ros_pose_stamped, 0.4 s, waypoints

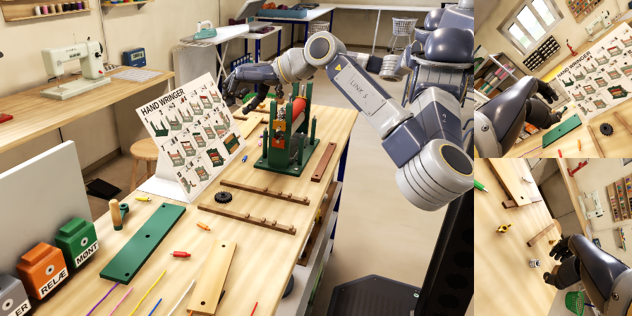R 613 -454 80, 10 -33 -94, 96 28 0, 37, tips 15 21 124, 21 73 125, 4 73 126, -13 74 122, -27 75 110. L 490 355 314, 43 0 -90, -90 1 -43, 24, tips 15 -27 124, 23 -66 125, 6 -67 125, -10 -40 66, -21 -39 60. Base. Camera 158 1096 600, 37 -81 -47, -91 -41 0
right_pose: {position: {x: 0.6126, y: -0.4536, z: 0.0797}, orientation: {x: 0.590, y: 0.789, z: -0.104, w: 0.139}}
right_gripper: {position: 0.0368}
right_thumb: {thumb_x: 0.0147, thumb_y: 0.0211, thumb_z: 0.1242}
right_index: {index_x: 0.0211, index_y: 0.0731, index_z: 0.1250}
right_middle: {middle_x: 0.0036, middle_y: 0.0727, middle_z: 0.1255}
right_ring: {ring_x: -0.0127, ring_y: 0.0738, ring_z: 0.1219}
right_little: {little_x: -0.0274, little_y: 0.0752, little_z: 0.1096}
left_pose: {position: {x: 0.4898, y: 0.3553, z: 0.3135}, orientation: {x: -0.689, y: 0.692, z: -0.152, w: 0.156}}
left_gripper: {position: 0.0245}
left_thumb: {thumb_x: 0.0151, thumb_y: -0.0271, thumb_z: 0.1243}
left_index: {index_x: 0.0233, index_y: -0.0662, index_z: 0.1252}
left_middle: {middle_x: 0.0058, middle_y: -0.0669, middle_z: 0.1253}
left_ring: {ring_x: -0.0096, ring_y: -0.0400, ring_z: 0.0660}
left_little: {little_x: -0.0211, little_y: -0.0390, little_z: 0.0596}
base: {forward: 0.0000, left: 0.0000, turn_left: 0.000}

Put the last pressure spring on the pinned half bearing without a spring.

right_pose: {position: {x: 0.6156, y: -0.4517, z: 0.0269}, orientation: {x: 0.587, y: 0.790, z: -0.105, w: 0.140}}
right_gripper: {position: 0.0401}
right_thumb: {thumb_x: 0.0147, thumb_y: 0.0191, thumb_z: 0.1242}
right_index: {index_x: 0.0211, index_y: 0.0741, index_z: 0.1250}
right_middle: {middle_x: 0.0036, middle_y: 0.0742, middle_z: 0.1255}
right_ring: {ring_x: -0.0127, ring_y: 0.0747, ring_z: 0.1219}
right_little: {little_x: -0.0274, little_y: 0.0767, little_z: 0.1096}
left_pose: {position: {x: 0.4898, y: 0.3551, z: 0.3136}, orientation: {x: -0.689, y: 0.691, z: -0.153, w: 0.156}}
left_gripper: {position: 0.0248}
left_thumb: {thumb_x: 0.0151, thumb_y: -0.0268, thumb_z: 0.1242}
left_index: {index_x: 0.0233, index_y: -0.0668, index_z: 0.1253}
left_ring: {ring_x: -0.0097, ring_y: -0.0406, ring_z: 0.0652}
left_little: {little_x: -0.0209, little_y: -0.0390, little_z: 0.0596}
